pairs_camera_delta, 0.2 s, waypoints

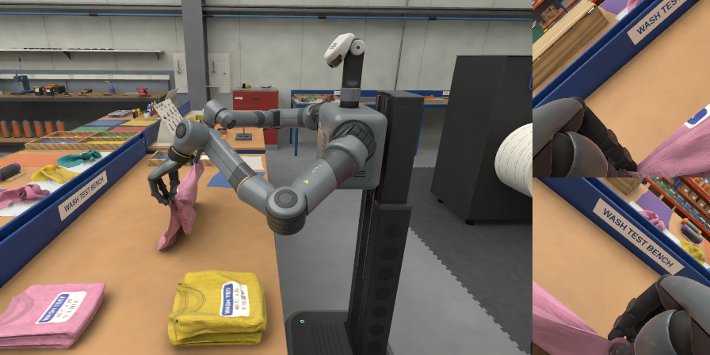R -290 -69 1343, 7 93 35, -100 7 3, 0, tips 18 46 120, 25 60 125, 6 58 125, -13 52 121. L -295 61 991, 8 94 34, 100 -7 -4, 0, tips 15 -38 124, 24 -52 125, 6 -52 126, -13 -47 121. Base. Camera 606, 1 -94 -35

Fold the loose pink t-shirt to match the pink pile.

R: position x=+12 y=-8 z=-1 rotation rx=+0.0 ry=+0.2 rz=-0.5 thumb thumb_x=+3 thumb_y=+21 thumb_z=-11 index index_x=-2 index_y=-21 index_z=-9 middle middle_x=+0 middle_y=-10 middle_z=-5 ring ring_x=+0 ring_y=+1 ring_z=+0 | L: position x=+10 y=-7 z=-4 rotation rx=+0.0 ry=+0.2 rz=-0.5 thumb thumb_x=+6 thumb_y=-37 thumb_z=-18 index index_x=-2 index_y=+23 index_z=-11 middle middle_x=+0 middle_y=+12 middle_z=-7 ring ring_x=+0 ring_y=+0 ring_z=+0 | base forward=+0 left=+0 turn_left=+0.0
